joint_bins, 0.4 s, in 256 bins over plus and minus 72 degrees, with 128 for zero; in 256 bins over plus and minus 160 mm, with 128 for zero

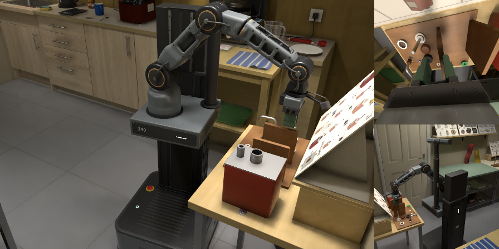R joints -82 33 84 0 63 1, 135 512 179, 0 0 -100, 99 -16 0, 29. Torso joints 464. Base. Camera 1191 515 748, -81 -29 -51, -35 94 1

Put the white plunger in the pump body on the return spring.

118 135 124 128 125 138 78 128 128 128 128
